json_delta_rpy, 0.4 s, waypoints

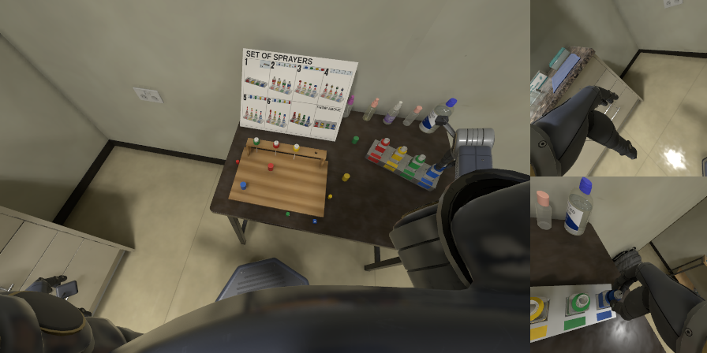R 340 -703 102, 1 0 -100, 14 -99 0, 15, tips 14 32 124, 24 62 125, 6 61 124, -10 41 57, -22 41 51. L 179 430 165, 0 0 -100, -77 -64 0, 96, tips 15 12 123, 21 -106 124, 4 -106 125, -13 -107 122, -28 -104 102. Base. Camera 94 -15 742, 46 -10 -88, -21 -98 0

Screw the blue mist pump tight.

{"right": {"position": {"x": 1.0, "y": -0.2, "z": -0.9}, "rotation": {"roll": -0.5, "pitch": 0.6, "yaw": -26.3}, "grip": 0.00, "thumb": {"thumb_x": 3.6, "thumb_y": 18.0, "thumb_z": -6.2}, "index": {"index_x": -1.9, "index_y": -10.6, "index_z": -3.4}, "middle": {"middle_x": -0.2, "middle_y": -8.1, "middle_z": -3.2}, "ring": {"ring_x": 0.0, "ring_y": 2.0, "ring_z": -1.1}, "little": {"little_x": 0.0, "little_y": 1.0, "little_z": -0.1}}, "left": {"position": {"x": 1.0, "y": -0.3, "z": -0.1}, "rotation": {"roll": -0.1, "pitch": 0.0, "yaw": 0.0}}, "base": {"forward": 0.1, "left": -0.1, "turn_left": 0.0}}
